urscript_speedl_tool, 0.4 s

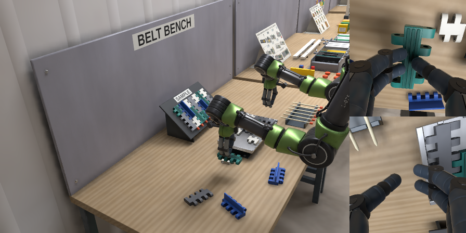R 427 700 1471, 1 100 0, -69 0 -72, 16, tips 0 -17 146, 12 16 147, -12 16 147. L 155 713 1073, 0 100 -1, 55 1 84, 6, tips 0 14 145, 12 -9 147, -12 -9 147. Base. Camera 1641, -4 45 89, 100 8 0

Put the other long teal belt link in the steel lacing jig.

speedl(in_tool([0.000, 0.000, 0.000, 0.00, 0.00, 0.00]), a=5) # right
rq_move(223) # right
set_thumb([0.000, 0.000, 0.000]) # right
set_index([0.000, 0.000, 0.000]) # right
set_middle([0.000, 0.000, 0.000]) # right
speedl(in_tool([0.007, 0.262, 0.003, 0.01, 0.01, 0.02]), a=5) # left
rq_move(255) # left
set_thumb([0.000, 0.000, 0.000]) # left
set_index([0.000, 0.000, 0.000]) # left
set_middle([0.000, 0.000, 0.000]) # left
set_base([0.000, 0.000, 0.000])
